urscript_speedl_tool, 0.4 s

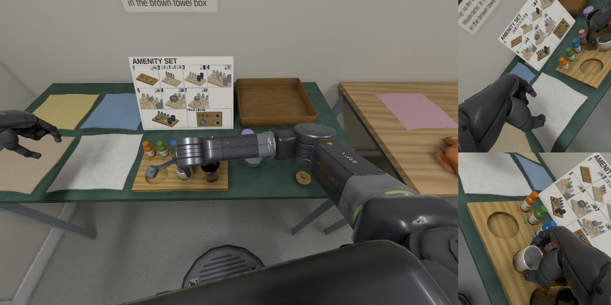R -160 533 332, 1 100 0, -56 1 83, 44, tips 15 13 124, 24 73 125, 5 71 126, -10 43 56, -22 42 51. L -495 370 297, 0 100 0, -38 0 -92, 27, tips 15 -18 124, 16 -76 125, 6 -43 74, -10 -40 66, -21 -39 60. Base. Head -12 52. Camera 593, 0 80 60, 100 -1 0

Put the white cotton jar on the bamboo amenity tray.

speedl(in_tool([0.001, -0.001, 0.011, 0.00, 0.00, 0.00]), a=5) # right
rq_move(177) # right
set_thumb([0.000, 0.000, 0.000]) # right
set_index([0.000, 0.000, 0.000]) # right
set_middle([0.000, 0.000, 0.000]) # right
set_ring([0.000, 0.000, 0.000]) # right
set_little([0.000, 0.000, 0.000]) # right
speedl(in_tool([0.000, 0.000, 0.000, 0.00, 0.00, 0.00]), a=5) # left
rq_move(184) # left
set_thumb([0.000, 0.000, 0.000]) # left
set_index([0.000, 0.000, 0.000]) # left
set_middle([0.000, 0.000, 0.000]) # left
set_ring([0.000, 0.000, 0.000]) # left
set_little([0.000, 0.000, 0.000]) # left
set_base([0.000, 0.000, 0.000])
set_head([0.00, 0.00])
